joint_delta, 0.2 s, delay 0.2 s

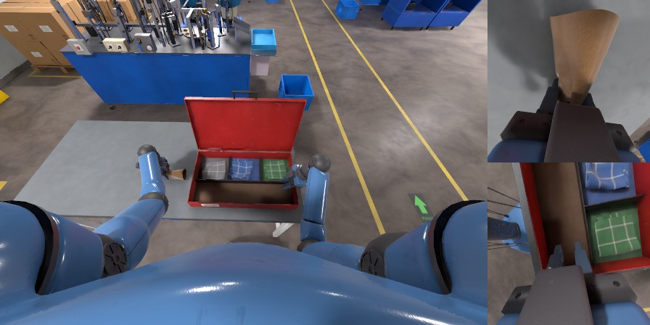R joints 12 1 110 26 -112 -91, 433 -199 937, 3 41 -91, 100 -3 3, 25. L joints 27 29 55 0 -84 -117, 543 450 826, 0 -1 -100, -100 -1 0, 37. Torso joints 759. Base. Head 0 58. Camera 100 1 1670, 53 0 -85, 0 -100 0

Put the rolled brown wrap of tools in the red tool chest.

R501499500500500499500 L500496527500478500490 B500500500
